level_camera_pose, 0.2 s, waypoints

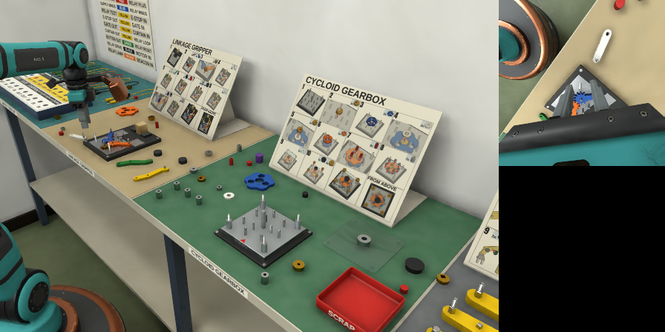R -546 564 1270, 0 100 0, -15 0 99, 31. Base. Camera 1498, 0 50 87, 100 0 0
R364641568500600500485500599031 B500500500

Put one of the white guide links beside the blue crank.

R355641574500600500516500599031
